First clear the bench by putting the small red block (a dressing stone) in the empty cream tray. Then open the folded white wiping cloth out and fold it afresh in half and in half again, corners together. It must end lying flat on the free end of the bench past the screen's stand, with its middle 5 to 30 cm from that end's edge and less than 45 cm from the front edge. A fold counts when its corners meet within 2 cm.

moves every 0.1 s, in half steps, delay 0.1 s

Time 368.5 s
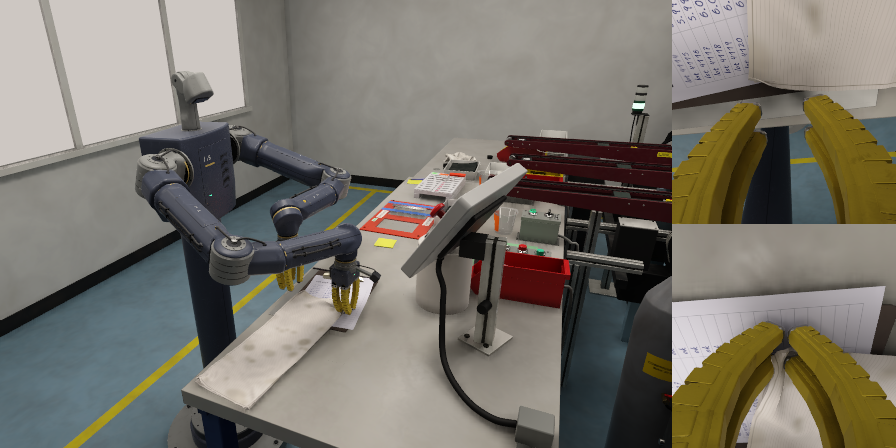C522 R504695551500600500452500412003e433626504 L460685575500600500457501410035e497625653

hold
hold
L517510506500512500500
L534518513500522500497
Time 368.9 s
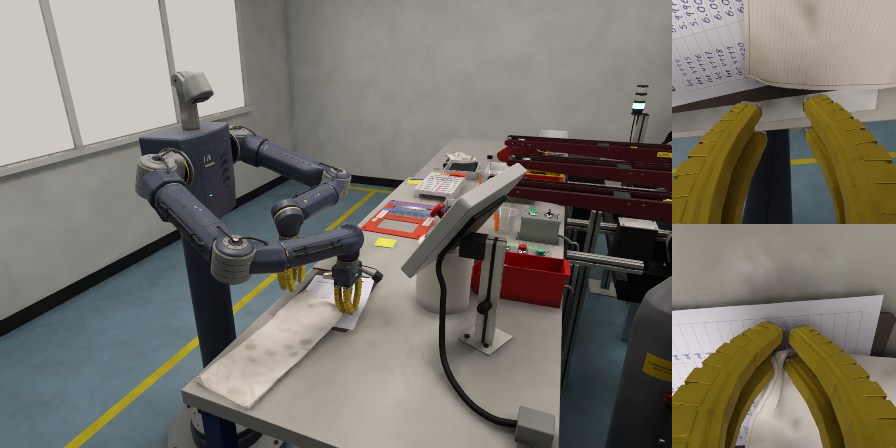C522 R505695551500600500452500412003e434626504 L461685575500600500456500410035e497625653

L540522518499526502500
L536520517498524499500
L525512509498516499500
hold
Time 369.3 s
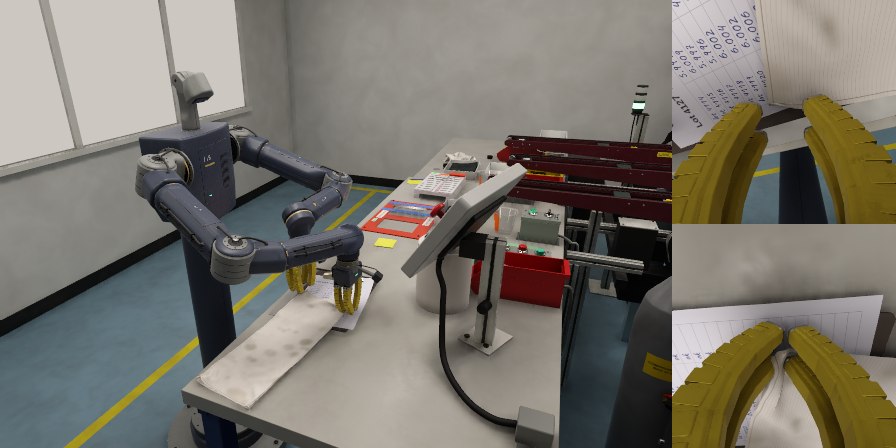C522 R505695551500600500452500412003e434626504 L469690578500600500441500419034e498631659

L500500500
hold
hold
hold
L502516496
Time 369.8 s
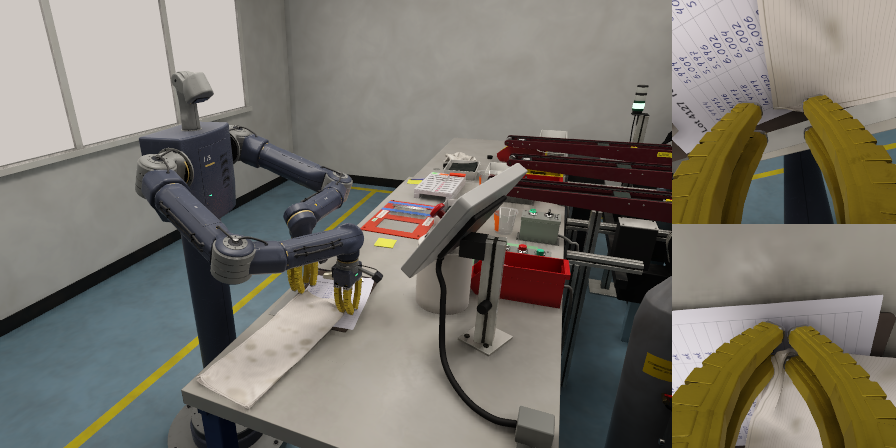C522 R505695551500600500452500412003e434626504 L470690578500600499440499420034e498631660

L502532495e487530499
L502536495e487534499
L501526498e491522500
Le496510500
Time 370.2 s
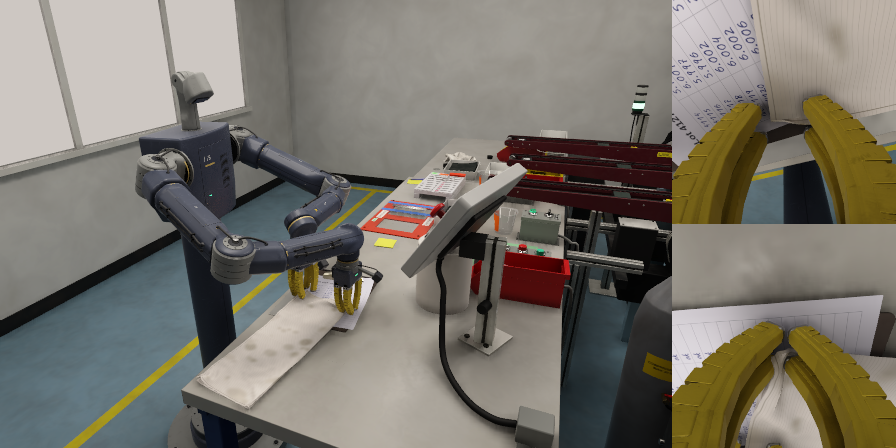C522 R505695551500600500452500412003e434626504 L470695577500600500440500420034e496636660

hold
hold
hold
L501504503502500501465
hold
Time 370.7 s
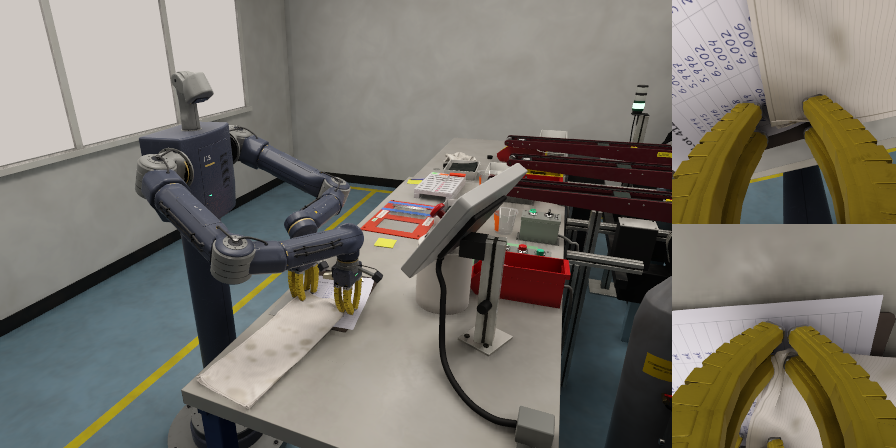C522 R505695551500600500452500412003e434626504 L470696577500600499440499420034e496637660

hold
hold
L500504500
hold
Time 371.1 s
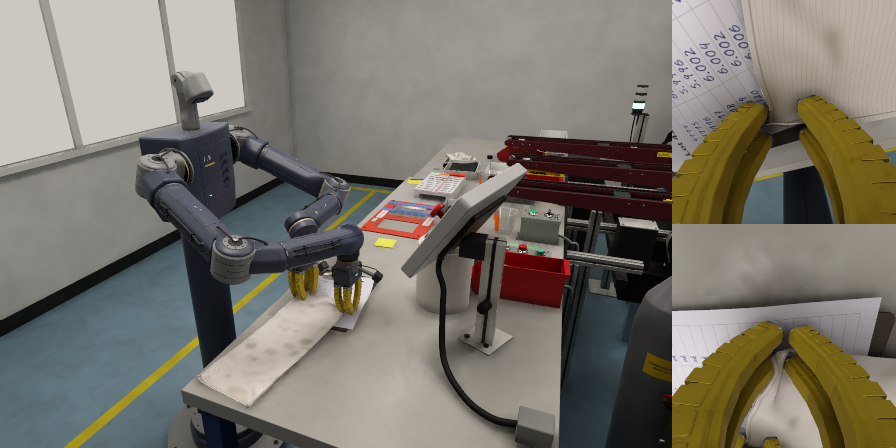C522 R505695551500600500452500412003e434626504 L470696577500600499440499420018e496637660

L500502500
hold
hold
hold
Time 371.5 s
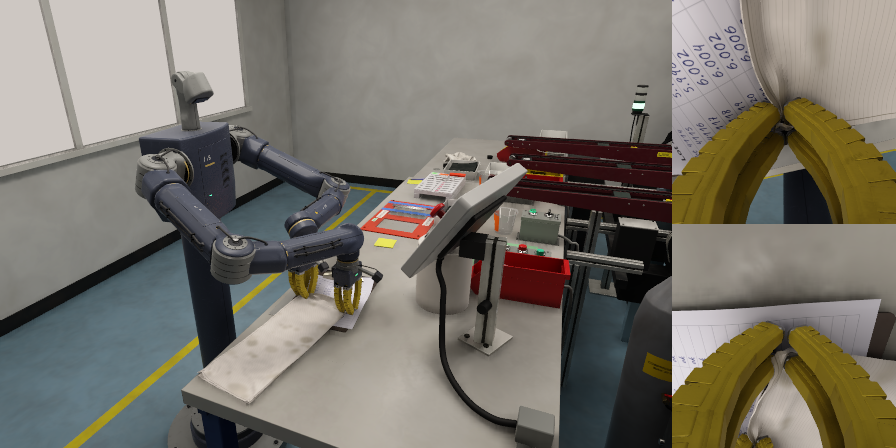C522 R505695551500600500452500412003e434626504 L470696577500600500440500420001e496637660

R500494500 L500494500
R500488500 L500488500
R500486500 L500484500
R500488500 L500482500
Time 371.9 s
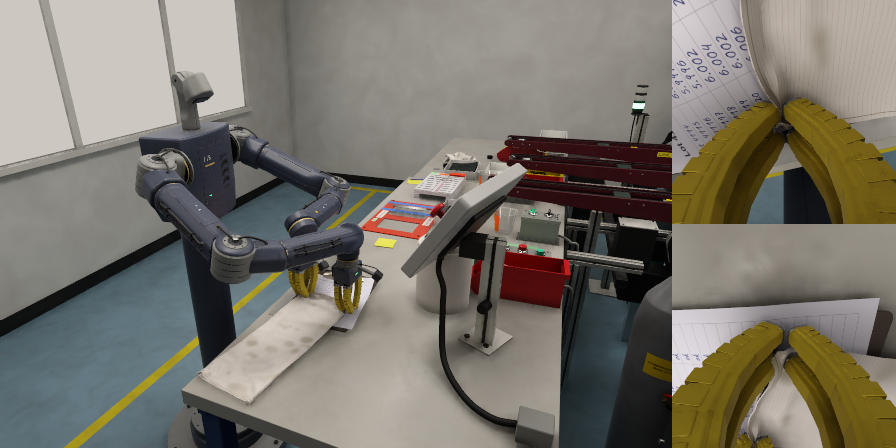C522 R505694551500600500452500412003e434625504 L470695577500600500440500420001e496636660

R500490500 L500482500
R500490500 L500484500
R500492500 L502490501
hold
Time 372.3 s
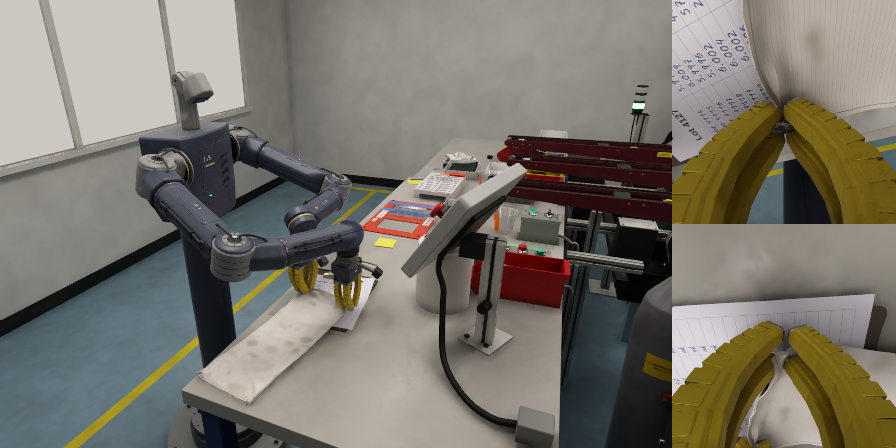C522 R505692551500600500452500412003e434624503 L470691577500600500440500420001e497633659

hold
hold
hold
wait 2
R505468509 L500470504500498500500
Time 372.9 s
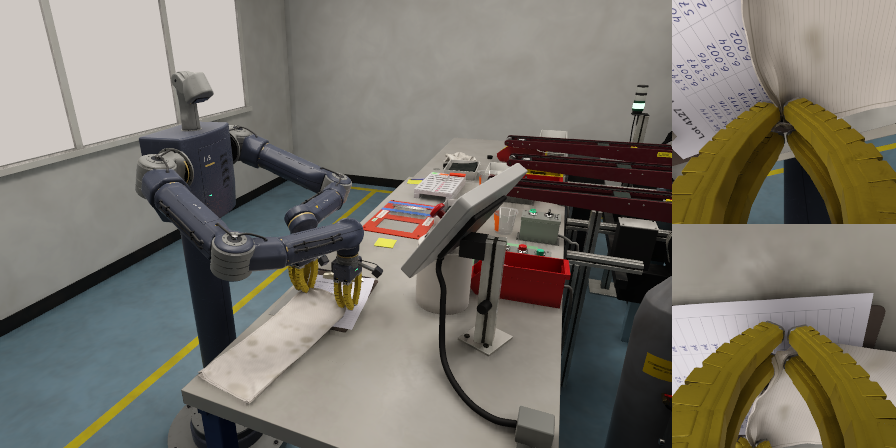C522 R505691551500600500452500412003e434623503 L470691577500600500440500420001e497632659

R509438515500502500500 L503438508500496500500e516452503
R510422518500504500500 L505422509500494500500e521440503
R510426518500504500500 L505426509500494500500e518438504
R511426518 L506428511500496500500e517436506
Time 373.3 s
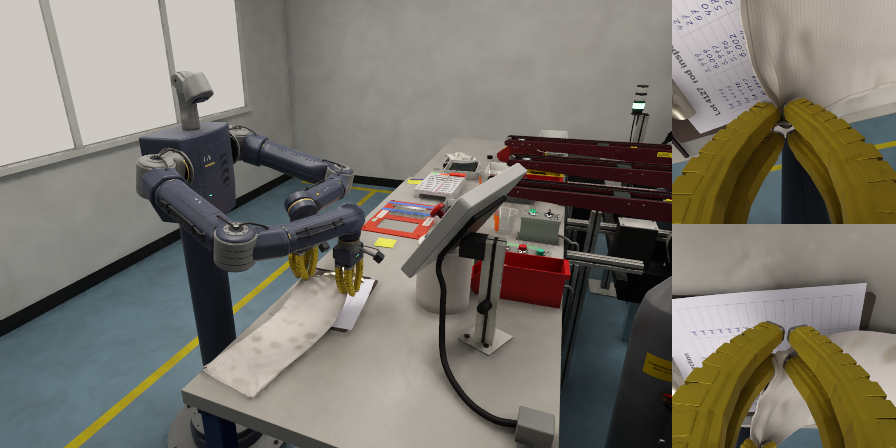C522 R507678554500600500451500413003e436617503 L471678579500600499443499418001e500624660

R512426523502502501500 L507428514500496500500e516436509
R514428526 L510428518502494501500e516436514
R516430527 L512430523502494501500e515436520
R517430530 L514430526e513438524
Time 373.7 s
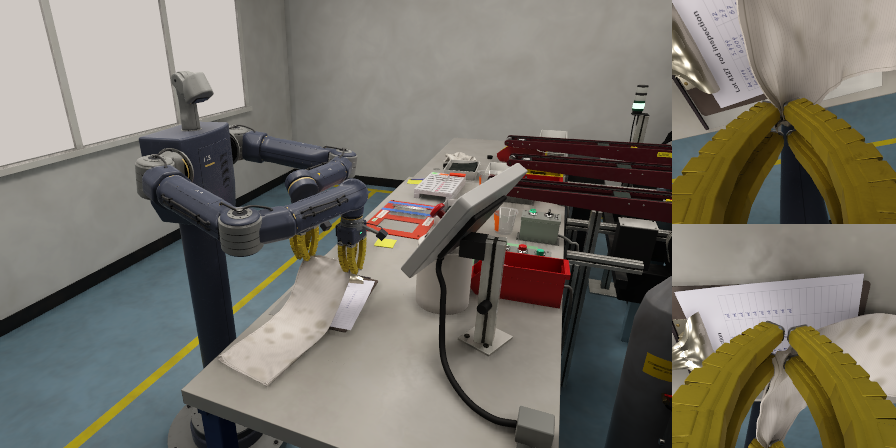C522 R509663559500600500450501414003e440608505 L472663582500600499446500416001e504610662

R516430532500498500500 L514432526502496501500e513438525
R516432532 L513432525502496501500e510438526
R516432532 L513432524500496500500e507438527
R517430530499498502500 L514430526500494500500e506438529
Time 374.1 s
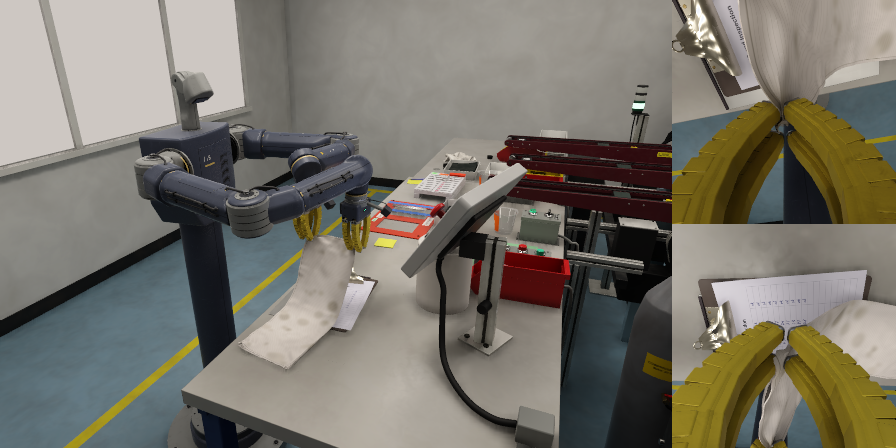C522 R513648566500600500450501413003e446599510 L475648588500600499448500414001e507597667

R515436529 L513436524e504444526
R510460518500500500495 L509460515
R504486506
L500500500
